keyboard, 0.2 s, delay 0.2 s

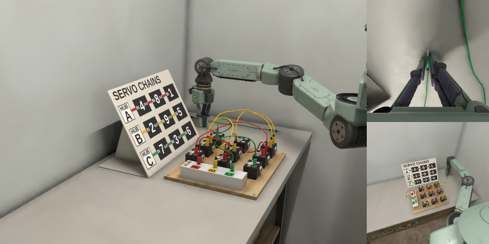R 100 584 1835, 0 100 0, 78 0 63, 10. Base. Camera 604, 1 30 95, 100 -3 0

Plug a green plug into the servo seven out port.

> d2 r13 s4 q2 x2
